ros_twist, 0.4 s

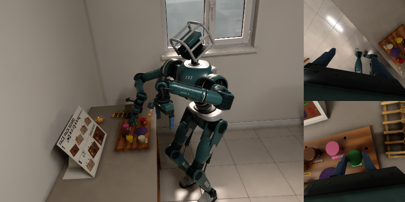R 424 -249 70, 38 -23 -90, -52 -85 0, 45. L 469 299 351, 0 0 -100, 0 -100 0, 110. Base. Camera 990 1153 1017, -42 -78 -47, -85 51 -9

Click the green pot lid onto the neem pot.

right_twist: {linear: {x: 0.001, y: 0.000, z: -0.022}, angular: {x: 0.00, y: 0.00, z: 0.00}}
right_gripper: {position: 0.035}
left_twist: {linear: {x: 0.000, y: 0.000, z: 0.000}, angular: {x: 0.00, y: 0.00, z: 0.00}}
left_gripper: {position: 0.110}
cmd_vel: {linear: {x: 0.000, y: 0.000}, angular: {z: 0.000}}
